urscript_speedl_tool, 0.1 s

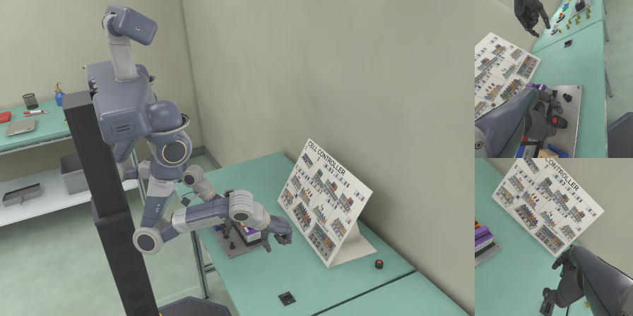R 43 843 939, 0 100 0, 89 0 46, 26, tips 15 19 124, 15 75 126, 6 43 74, -10 40 66, -21 39 60. L -134 940 1150, 2 100 2, -89 1 46, 5, tips -1 -32 124, 31 -59 125, 7 -44 70, -10 -42 62, -21 -40 57. Base. Camera 986, -5 49 87, 100 9 0

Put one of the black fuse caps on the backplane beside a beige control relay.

speedl(in_tool([0.000, 0.000, 0.000, 0.00, 0.00, 0.00]), a=5) # right
rq_move(187) # right
set_thumb([0.000, 0.000, 0.000]) # right
set_index([0.000, 0.000, 0.000]) # right
set_middle([0.000, 0.000, 0.000]) # right
set_ring([0.000, 0.000, 0.000]) # right
set_little([0.000, 0.000, 0.000]) # right
speedl(in_tool([0.000, 0.000, 0.000, 0.00, 0.00, 0.00]), a=5) # left
rq_move(212) # left
set_thumb([0.065, 0.022, -0.002]) # left
set_index([-0.059, -0.019, -0.001]) # left
set_middle([0.000, 0.000, 0.000]) # left
set_ring([0.000, 0.000, 0.000]) # left
set_little([0.000, 0.000, 0.000]) # left
set_base([0.000, 0.000, 0.00])
